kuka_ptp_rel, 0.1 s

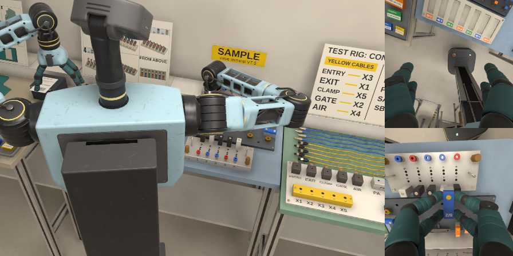R joints 46 75 -56 122 -105 88 155, 391 -305 130, 1 -1 -100, 36 93 0, 12, tips 19 -15 130, 19 14 130, -19 14 131, -19 -15 131. L joints 104 60 -78 124 -70 106 -23, 362 204 341, 0 0 -100, 0 -100 0, 112, tips 19 66 131, 19 -66 131, -19 -66 131, -19 66 131. Torso joints 797. Base. Camera -620 -89 992, 75 -11 -66, -11 -99 4

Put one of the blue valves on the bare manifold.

R: PTP_REL {A1 -1.67, A2 -0.83, A3 -1.29, A4 -0.04, A5 -2.36, A6 -1.76, A7 0.68}
R: GRIP(0.0)
L: PTP_REL {A1 0.00, A2 -0.05, A3 -0.01, A4 -0.03, A5 -0.01, A6 0.00, A7 0.02}
